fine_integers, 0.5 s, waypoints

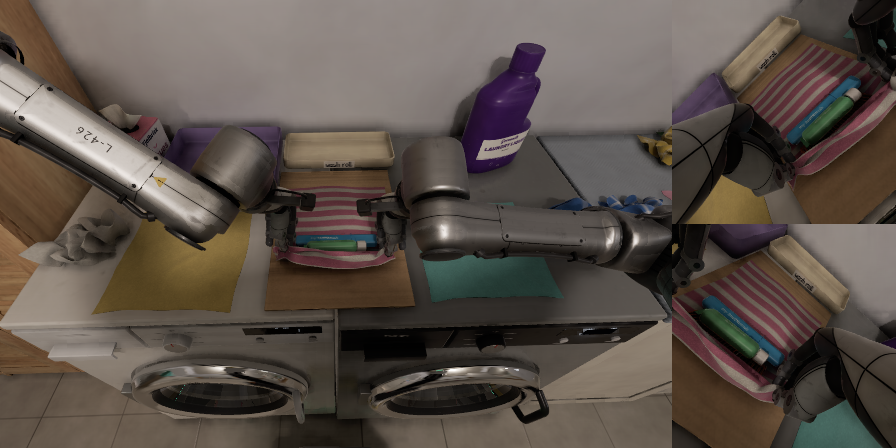R 496 -99 64, -24 -3 -97, 96 11 -25, 0, tips 18 46 132, 25 62 134, 6 64 135, -11 59 132. L 494 96 79, -24 4 -97, -96 13 24, 0, tips 18 -48 132, 24 -61 135, 6 -59 134, -12 -57 131. Base. Head 0 49. Camera 134 0 551, 66 0 -75, 0 -100 0
49559,-9904,6427,-19776,-22101,2811,14,1805,4623,13173,2466,6158,13437,621,6356,13486,-1121,5905,13157,49354,9637,7903,19578,-22347,-2798,0,1836,-4812,13172,2447,-6130,13492,633,-5917,13389,-1151,-5696,13128,0,0,0,2,8514

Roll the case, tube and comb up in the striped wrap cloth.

50695,-9921,7115,-19431,-21734,3343,0,1905,5822,12673,2348,5357,13138,587,5900,13296,-1122,5900,13159,51067,9602,8865,19253,-21994,-3389,0,1834,-5882,12740,2289,-5179,13124,627,-5637,13254,-1151,-5641,13128,-2,5,1,5,8518
